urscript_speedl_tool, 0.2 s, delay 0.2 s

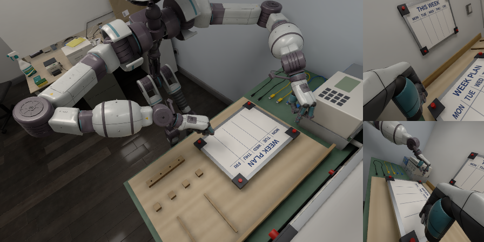R -18 760 547, 24 97 6, 96 -23 -15, 0, tips 29 55 100, 26 61 154, 8 55 93. L 400 752 570, -2 96 -27, -28 26 93, 0, tips 30 -55 100, 26 -60 154, 8 -54 93. Base. Camera 891, -13 76 64, 98 18 0

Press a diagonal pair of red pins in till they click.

speedl(in_tool([-0.004, -0.045, -0.015, 0.02, 0.05, -0.10]), a=5) # right
rq_move(255) # right
set_thumb([0.000, 0.000, 0.000]) # right
set_index([0.000, 0.000, 0.000]) # right
set_middle([0.000, 0.000, 0.000]) # right
speedl(in_tool([0.000, 0.000, 0.000, 0.00, 0.00, 0.00]), a=5) # left
rq_move(255) # left
set_thumb([0.000, 0.000, 0.000]) # left
set_index([0.000, 0.000, 0.000]) # left
set_middle([0.000, 0.000, 0.000]) # left
set_base([0.000, 0.000, 0.00])
